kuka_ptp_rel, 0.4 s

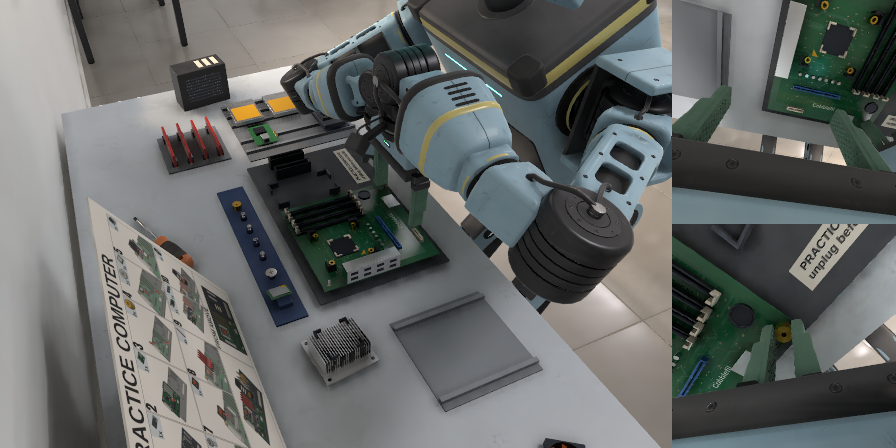R joints 89 21 -69 135 -107 116 144, 309 -67 45, 1 0 -100, -64 -77 -1, 17. L joints 126 38 -77 126 103 -101 90, 383 134 172, 0 0 -100, 1 -100 0, 102. Torso joints 355. Base. Camera 739 734 732, -29 -69 -66, -92 40 -2

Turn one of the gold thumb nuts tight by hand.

R: PTP_REL {A1 -0.03, A2 0.06, A3 0.05, A4 0.03, A5 -0.04, A6 -0.02, A7 0.19}
R: GRIP(31.5)
